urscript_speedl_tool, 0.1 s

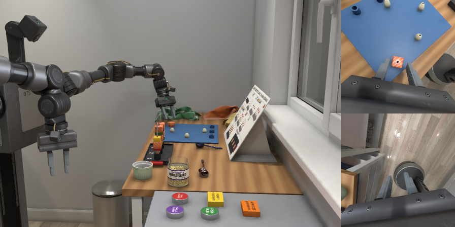R -348 409 1062, 0 100 0, -89 0 -46, 32. L -6 451 1986, 27 85 -45, -85 0 -52, 45. Base. Camera 511, 0 21 98, 100 0 0

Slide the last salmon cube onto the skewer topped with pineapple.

speedl(in_tool([0.000, 0.000, 0.000, 0.00, 0.00, 0.00]), a=5) # right
rq_move(180) # right
speedl(in_tool([-0.026, 0.001, 0.089, 0.00, 0.00, 0.00]), a=5) # left
rq_move(150) # left
set_base([0.000, 0.000, 0.00])
